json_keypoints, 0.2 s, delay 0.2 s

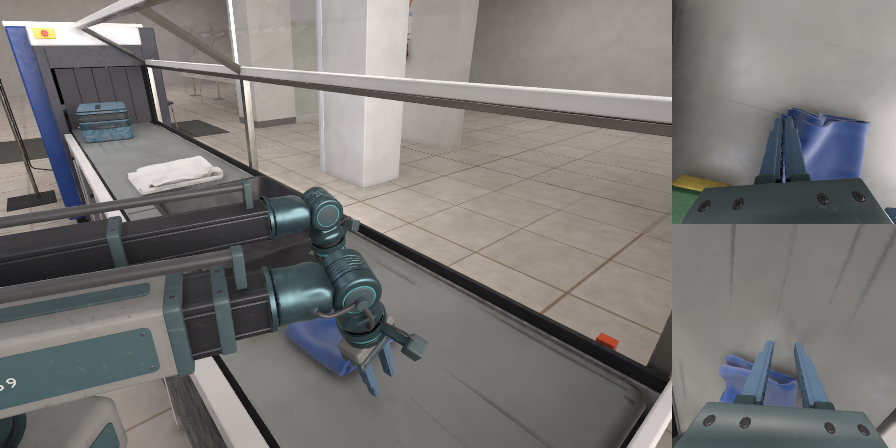R 320 -618 37, 26 -20 -94, -77 55 -33, 30. L 528 -526 29, 17 -13 -98, -41 -91 5, 2. Camera -139 -611 529, 90 13 -42, 13 -99 -1
{"right": {"points": [288.4, -594.7, 150.8, 338.9, -632.0, 45.6, 300.9, -604.5, 29.3]}, "left": {"points": [507.9, -510.5, 146.9, 523.1, -535.9, 30.0, 532.4, -515.5, 28.9]}}

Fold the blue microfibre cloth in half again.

{"left": {"points": [517.4, -499.2, 146.7, 533.2, -524.8, 30.1, 541.4, -506.6, 29.0]}}
